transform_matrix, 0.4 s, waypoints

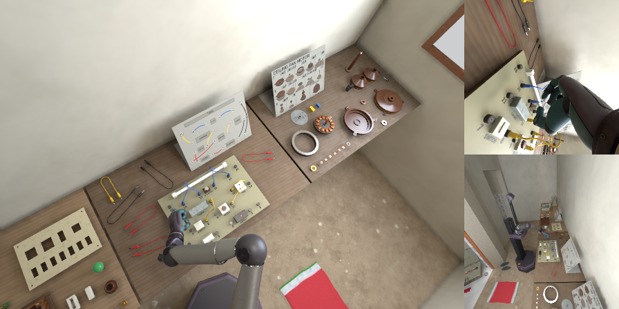R 581 52 120, 28 -62 -73, 93 36 5, 9, tips 17 30 106, 18 64 108, 6 44 74, -10 40 66, -21 39 60. Base. Camera 355 14 1323, 35 -20 -91, -31 -95 9
matrix: -0.230 0.933 0.276 0.581 0.699 0.356 -0.621 0.052 -0.678 0.051 -0.734 0.120; gripper: 0.009; thumb: 0.017 0.030 0.106; index: 0.018 0.064 0.108; middle: 0.006 0.044 0.074; ring: -0.010 0.040 0.066; little: -0.021 0.039 0.060
base: 0.000 0.000 0.000

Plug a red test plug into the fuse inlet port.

matrix: -0.223 0.972 0.070 0.544 0.934 0.233 -0.270 0.163 -0.279 0.005 -0.960 0.113; index: 0.017 0.064 0.107; middle: 0.006 0.043 0.074
